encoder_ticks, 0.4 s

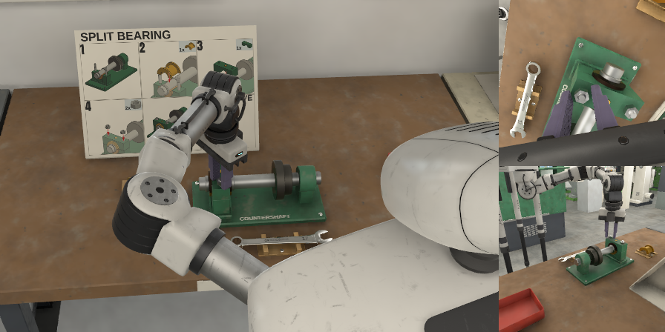R joints -46 107 100 91 -108 -81 -150, 794 12 1000, 0 0 -100, 95 31 0, 26. Torso joints 689. Camera -80 343 1908, 67 -30 -68, -39 -92 3
1525,3270,3180,3078,825,1128,343,26,689

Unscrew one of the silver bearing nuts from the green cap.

1522,3253,3163,3079,843,1112,591,26,689
